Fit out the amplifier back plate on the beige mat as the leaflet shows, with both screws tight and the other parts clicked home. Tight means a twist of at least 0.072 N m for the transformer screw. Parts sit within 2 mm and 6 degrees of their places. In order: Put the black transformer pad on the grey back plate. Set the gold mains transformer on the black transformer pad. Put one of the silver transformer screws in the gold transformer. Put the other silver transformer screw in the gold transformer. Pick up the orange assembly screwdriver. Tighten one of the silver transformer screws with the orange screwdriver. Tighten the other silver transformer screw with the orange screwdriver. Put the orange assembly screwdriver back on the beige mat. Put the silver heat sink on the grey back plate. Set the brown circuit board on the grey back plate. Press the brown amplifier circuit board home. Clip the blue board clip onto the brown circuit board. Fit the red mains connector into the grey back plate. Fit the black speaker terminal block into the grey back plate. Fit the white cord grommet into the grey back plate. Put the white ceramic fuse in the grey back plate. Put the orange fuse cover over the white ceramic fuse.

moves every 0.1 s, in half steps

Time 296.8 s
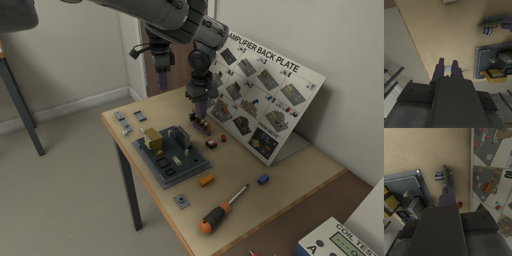C539 R510644443499600502584500555001e494539380 L475630468499600501523501403020e405549485

R500498500
R502494499
R502488499e516490500
R500484500
R499480498
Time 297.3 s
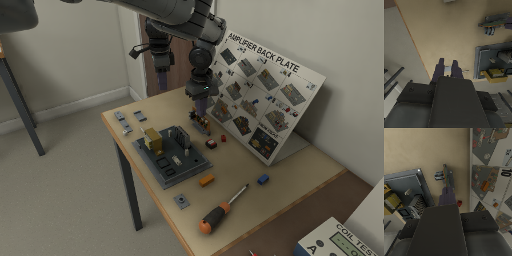C539 R510641443499600501584500555001e497537380 L474630468499600501523501403020e405549485

R499476498
R500472500498500501500
R500470503
R501464502
R502456499
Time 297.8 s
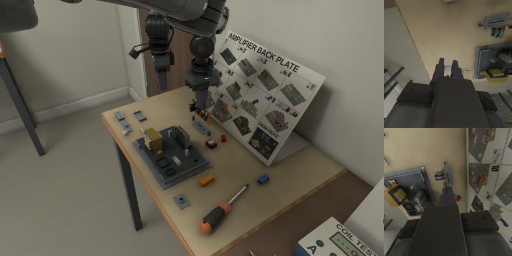C539 R510633443498600501584501555001e503534377 L474630468499600501523501403020e405549485

R496454493e537478481
R491458487
R485472476
R478488469
R473500463
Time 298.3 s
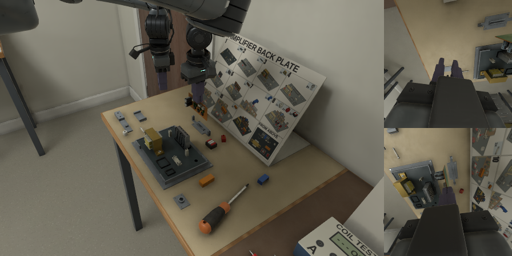C539 R506625437499600501584501555001e512532370 L474630468499600501523501403020e405549485

R469502461e526500469
R467500460e527488473
R470500457e526486475
R470500457e523488475
R470500457e521486479
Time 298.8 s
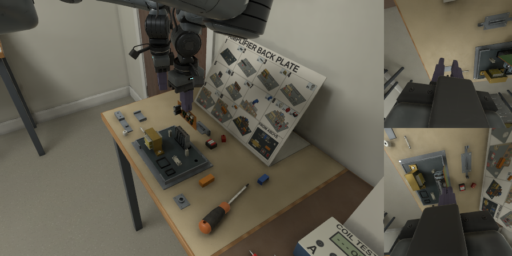C539 R498625426499600501584501555001e519530362 L474630468499600501523501403020e405549485

R469500455e520490477
R470502454e517500474
R475512463
R483530475
R492536488
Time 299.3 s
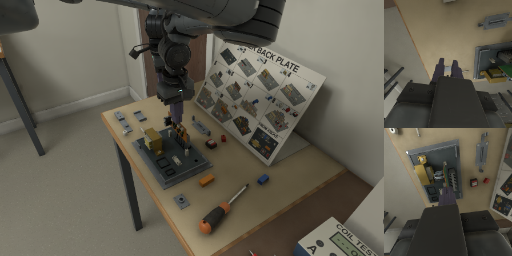C539 R491629416498600501584501555001e522531357 L474630468499600501523501403020e405549485

R502530496
R504518502
R501508502
R500502500
hold
hold
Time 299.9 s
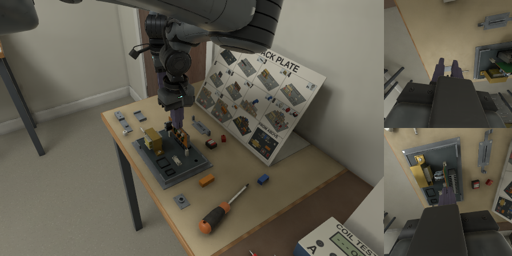C539 R492633416498600501584501555001e521533357 L474630468499600501523501403020e405549485

R500500500
R498504501
R498506501
R501506502
R501502502
hold
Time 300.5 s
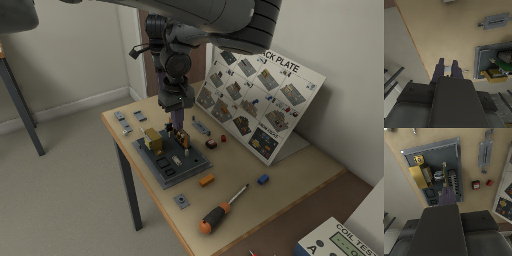C539 R492634416498600501584501555001e521534357 L474630468499600501523501403020e405549485

hold
R500500500
hold
R500502500
R499504498
hold
R500502500
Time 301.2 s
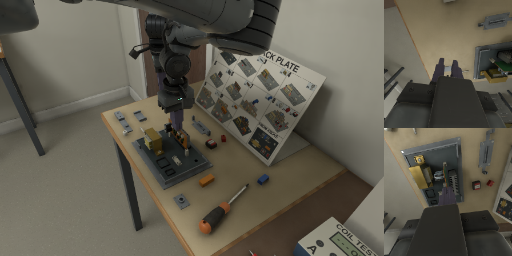C539 R492635416498600501584501555001e521534357 L474630468499600501523501403020e405549485

R498504501
R498504501
R501502502
R501502502
R500502500
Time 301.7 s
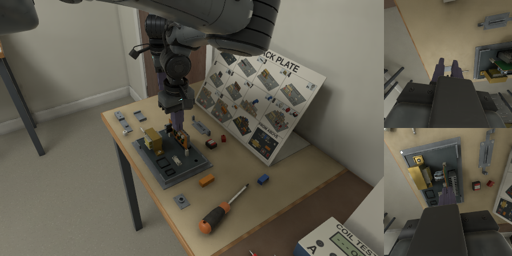C539 R492635416498600501584501555001e520535357 L474630468499600501523501403020e405549485

R499504498
hold
R500504500
hold
R500502500
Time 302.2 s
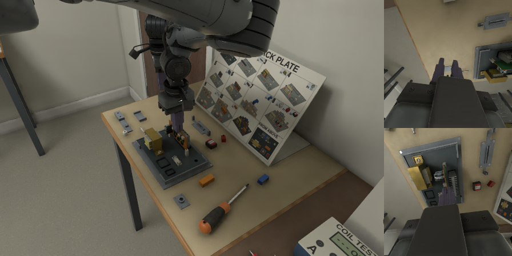C539 R492636416498600501584501555001e520535357 L474630468499600501523501403020e405549485

hold
R500502500
R500502500
R500502500
R498504501
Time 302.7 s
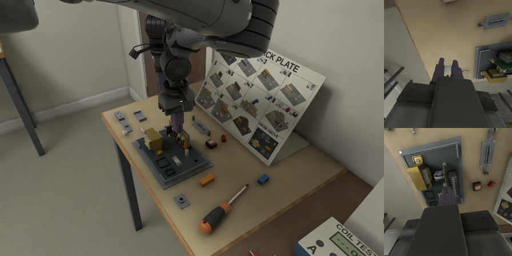C539 R492637416498600501584501555001e520535357 L474630468499600501523501403020e405549485

hold
R499502498
R500502500
R500502500
R500502500
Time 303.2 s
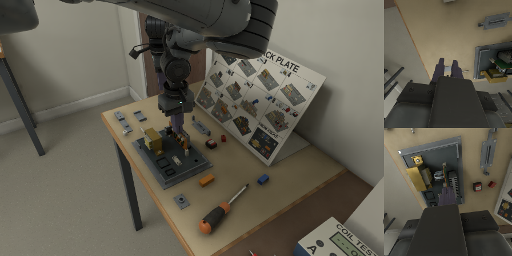C539 R492637416498600501584501555001e520536357 L474630468499600501523501403020e405549485

R500504500
hold
hold
R500500500
R500502500
R498502501
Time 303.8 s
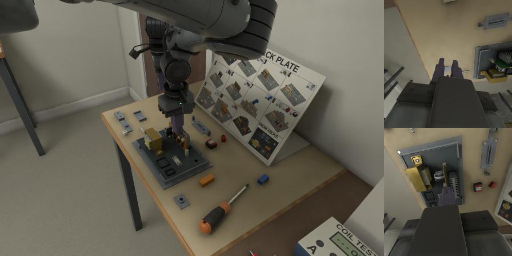C539 R492638416498600501584501555001e520536357 L474630468499600501523501403020e405549485

R498502501
R498502501
R498504501
R498504501
R500504500
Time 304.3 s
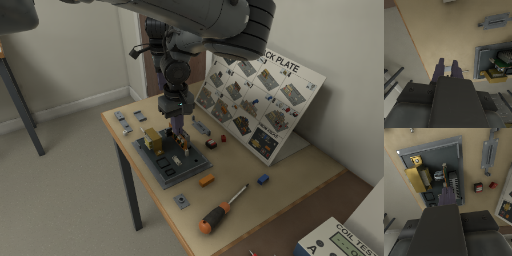C539 R492639416498600501584501555001e519537357 L474630468499600501523501403020e405549485

hold
R498502501
hold
R498502501
R500502500
R500502500
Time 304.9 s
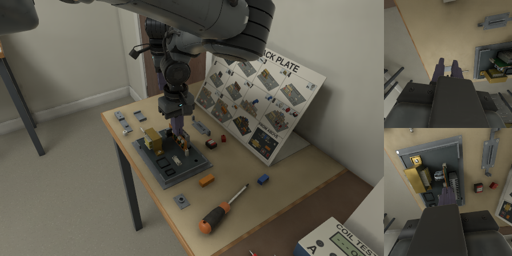C539 R492640416498600501584501555001e519537357 L474630468499600501523501403020e405549485

R500504500
R498504501
R500500500
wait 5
R500500500500500500513
hold
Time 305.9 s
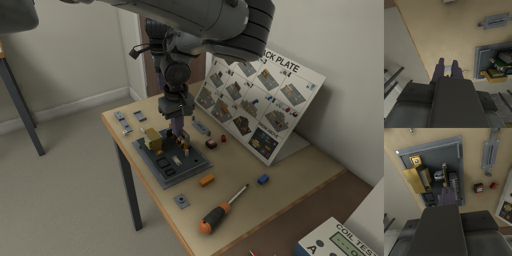C539 R492640416498600501584501555001e519537357 L474630468499600501523501403020e405549485

R500498500
hold
hold
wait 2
R498498501
R498494501
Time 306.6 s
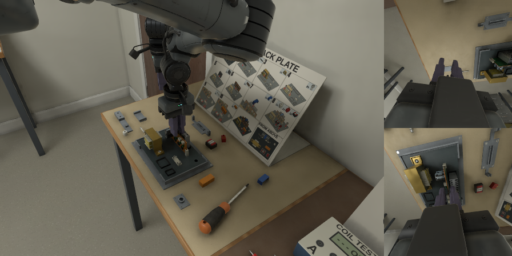C539 R491639416498600501584501555014e519537357 L474630468499600501523501403020e405549485

R498492501
R499492498
R492494494
R486498491
R489502494
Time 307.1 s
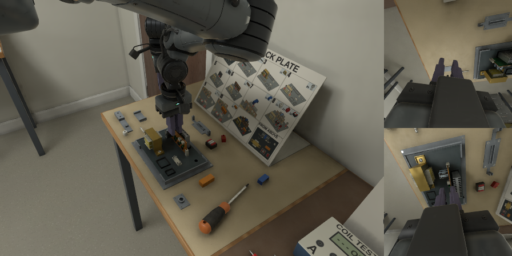C539 R490638415498600501584501555014e520537356 L474630468499600501523501403020e405549485

hold
hold
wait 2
R500502500
hold
R500504500
